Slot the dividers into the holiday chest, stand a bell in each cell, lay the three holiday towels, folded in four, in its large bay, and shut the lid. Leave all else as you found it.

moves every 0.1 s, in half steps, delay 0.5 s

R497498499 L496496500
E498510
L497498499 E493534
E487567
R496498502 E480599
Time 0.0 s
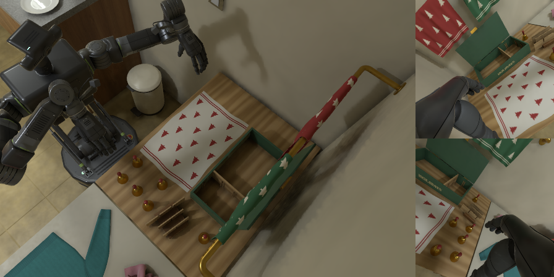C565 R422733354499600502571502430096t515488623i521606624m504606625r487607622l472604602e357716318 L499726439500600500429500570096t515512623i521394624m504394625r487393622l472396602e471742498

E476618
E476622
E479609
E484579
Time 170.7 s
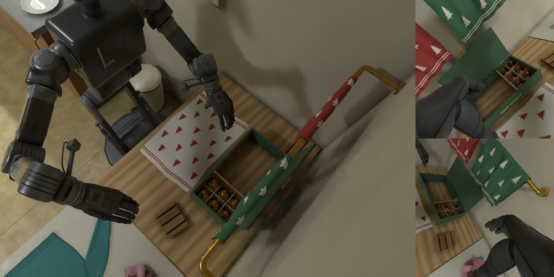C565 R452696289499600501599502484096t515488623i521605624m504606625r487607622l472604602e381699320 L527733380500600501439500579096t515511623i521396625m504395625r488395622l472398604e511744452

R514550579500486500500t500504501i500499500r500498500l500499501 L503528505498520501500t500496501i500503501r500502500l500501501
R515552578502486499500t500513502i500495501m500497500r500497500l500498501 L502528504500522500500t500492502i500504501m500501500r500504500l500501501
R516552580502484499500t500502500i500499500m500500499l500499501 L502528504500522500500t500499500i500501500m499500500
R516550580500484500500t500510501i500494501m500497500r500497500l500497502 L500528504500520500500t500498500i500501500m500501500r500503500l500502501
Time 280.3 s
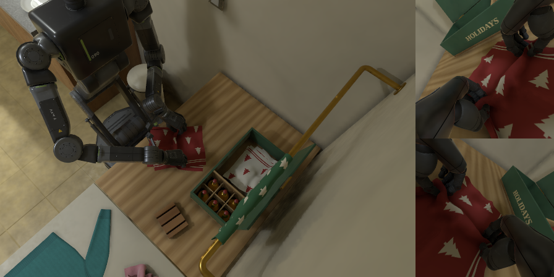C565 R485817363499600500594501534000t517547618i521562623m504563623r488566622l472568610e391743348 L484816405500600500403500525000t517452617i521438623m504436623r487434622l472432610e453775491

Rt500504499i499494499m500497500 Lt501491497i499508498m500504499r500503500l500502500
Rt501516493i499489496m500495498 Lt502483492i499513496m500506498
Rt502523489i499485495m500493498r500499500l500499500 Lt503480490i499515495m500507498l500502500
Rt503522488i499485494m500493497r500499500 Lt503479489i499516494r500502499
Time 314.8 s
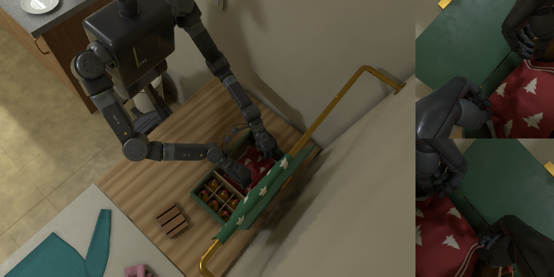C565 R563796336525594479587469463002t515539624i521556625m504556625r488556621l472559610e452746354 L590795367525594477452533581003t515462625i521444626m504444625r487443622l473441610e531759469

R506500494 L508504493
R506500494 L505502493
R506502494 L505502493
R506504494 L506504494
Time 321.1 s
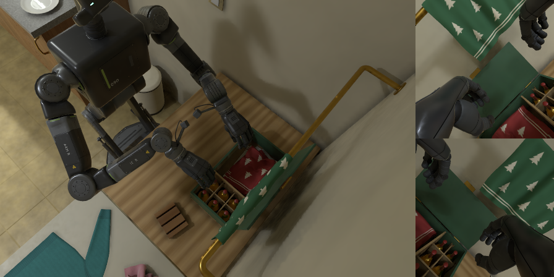C565 R517743323530592475582462458025t515527624i521566625m504567625r488567621l473569609e416735313 L550741359530592474447539575025t515473625i521433625m504433625r487433622l472431610e514757450

R496476497499500498500t500499500i500501500m500501500r500501500l500501500 L497476499i500499500m500499500r500499500l500498500
R493452490498502496500t500497500i500503500m500502500r500503500l500503500 L494452494496498497500t500502500i500498500m500498500r500498500l500497500
R487428480498502496500 L492428489495498496500i500497500m500497500r500497500
R484418475498504496500t500497500i500503500m500502500 L492416486495498496500i500498500m500498500r500498500
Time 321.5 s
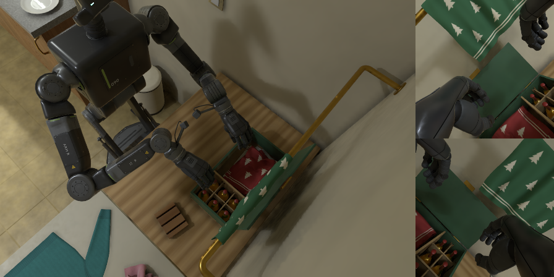C565 R516743322530592475582462458025t515527624i521566625m504567625r488567621l473569609e416735312 L549741358530592474447539575025t515473625i521433625m504433625r487433622l472431610e514757450

R483408473497504495500t500498500i500502500m500503500r500502500l500502500 L491406484495498496500t501503500i500497500m500497500r500497500l500498500
R485408476497502495500t500498500i500503500m500503500r500502500l500502500e506454481 L493404483495496498500i500498500m500498500r500498500
R486406478497502495500t500497500m500503500r500503500l500503500e506450481 L493404483495496498500t500504500i500497500m500497500r500497500l500497500
R486404478496504493500i500503500m500502500e508450485 L493406483495498496500t500502500e539430463
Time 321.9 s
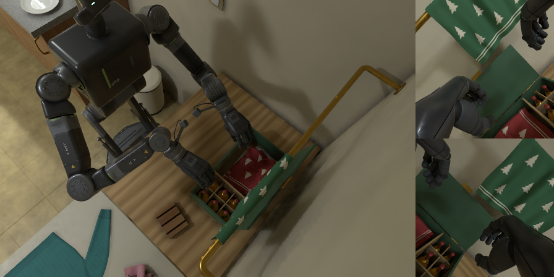C565 R515737321531591474581460458028t515525624i521568625m504568625r488569621l472571609e416732311 L549735357531591473447541574027t514474625i521432625m504432625r487432622l472429610e516754446

R485408476497504495500t500497500i500503500m500503500r500503500l500503500 L494410485495498496500t500503500i500497500m500497500r500497500l500496500e539428472
R487408475497504495500 L498410488495496496500l500498500e533428473
R487406475497502495500t501497500i500502500m500503500r500503500l500503500 L494410485494496497500t500504500i500497500m500497500r500497500l500497500e526426468
R487410475497502495500i500502500 L493410483494498497500t500502500m500499500e531418481
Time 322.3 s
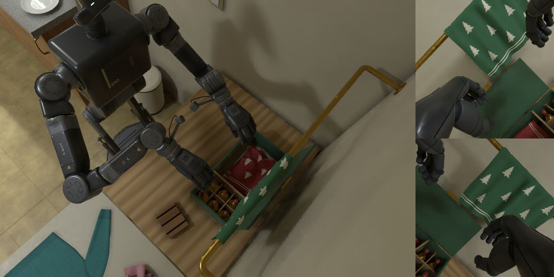C565 R512718315534590472579457457034t515523624i521571625m504571625r488572621l472574609e417722307 L548716353534589470446544572033t515477625i521429626m504429626r487428622l472427610e521744434

R488410473497504495500t500497500i500502500m500502500r500503500l500503500 L492410481494498497500t500503500i500497500m500497500r500497500l500497500e526416481
R489412472497504495500t500497500i500502500m500502500 L494412480495498496500m500498500e520414482
R494410467497502495500i500502500 L496414475496498497500t500502500i500498500m500498500l500498500e511416478
R496410463497502495500t500498500i500502500m500502500r500502500l500502500 L499414473496498497500t500502500m500498500r500499500l500498499e509410484
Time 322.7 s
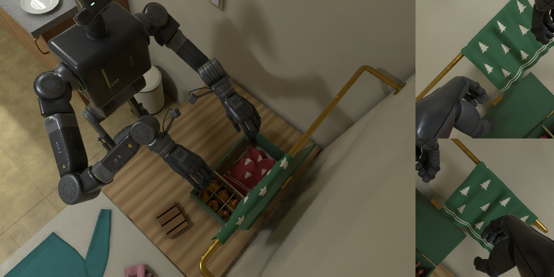C565 R510699310537588469576453456040t514520624i521575625m504575626r488575622l472577609e419712304 L547697350537587468446548569039t515480624i521426626m504426626r487425622l472424610e528728427

R495410462 L499412469495498498500i500499500r500499500e508404489
R495414462498502496500t500498500i500502500m500502500 L503414467495498498500t500502500i500498500m500498500r500498500l500498500e502404492
R501420459497502495500t500499500 L507420462496498497500e493410492
R509430454 L512426455496500497500i500499500e485422485
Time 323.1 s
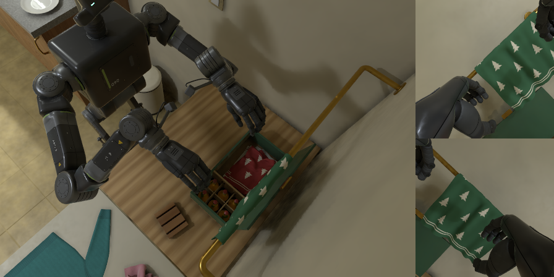C565 R508681303539586467574449455046t515517624i521577625m504577626r487578622l472580610e420702303 L546679345540585466446552566045t515483624i521423626m504423626r487422622l472421610e532710423

R517446452 L519444451496500497500
R522452452 L521454450
R520468462 L519472460
R515480474 L515480474
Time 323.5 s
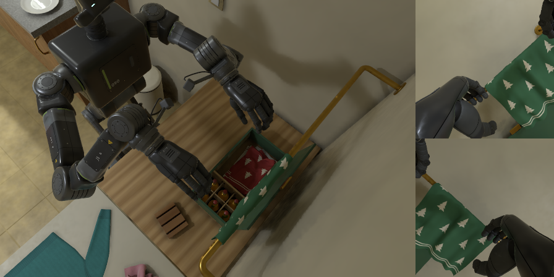C565 R507662294541585465572447455049t515515624i521579625m504579626r487579621l472581610e422691304 L547661338541584464445554564049t515485624i521421626m504421626r487421622l472418609e533690421

R509488491 L508490489
R503494501
hold
R497498504499502498500
